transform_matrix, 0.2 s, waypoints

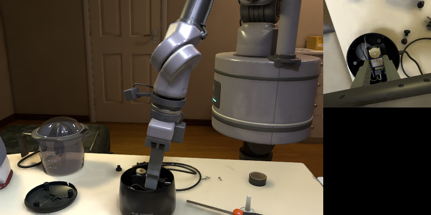R 334 482 808, 17 -3 -98, -5 -100 2, 29. Camera 267 1045 1127, 8 -96 -27, -100 -9 1
matrix: 0.984 -0.048 0.171 0.334 -0.045 -0.999 -0.026 0.482 0.172 0.018 -0.985 0.808; gripper: 0.029

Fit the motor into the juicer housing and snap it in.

matrix: 0.998 -0.045 0.034 0.336 -0.045 -0.999 -0.011 0.483 0.035 0.010 -0.999 0.805; gripper: 0.000
